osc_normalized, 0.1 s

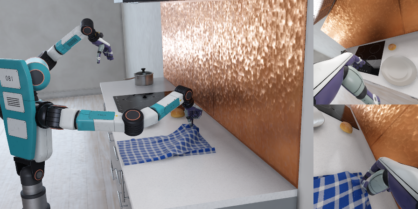R 623 -571 982, 1 0 -100, 100 1 1, 0, tips 16 44 120, 18 55 121, 7 33 70, -8 29 64, -17 31 56. L 560 -54 1314, 0 0 -100, -100 0 0, 93, tips 15 10 122, 21 -103 119, 4 -105 123, -13 -106 119, -28 -102 98. Camera -1073 -1524 1615, 79 55 -26, 56 -83 -5

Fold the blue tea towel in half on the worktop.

[0.012, 0.003, -0.058, 0.000, 0.000, 0.000, 1.00, 0.000, 0.000, 0.000, 0.000, 0.000, 0.000, 0.000, 0.000, 0.000, 0.000, 0.000, 0.000, 0.000, 0.000, 0.000, 0.000, 0.000, 0.000, 0.000, 0.000, 0.000, -1.00, 0.000, 0.000, 0.000, 0.000, 0.000, 0.000, 0.000, 0.000, 0.000, 0.000, 0.000, 0.000, 0.000, 0.000, 0.000]
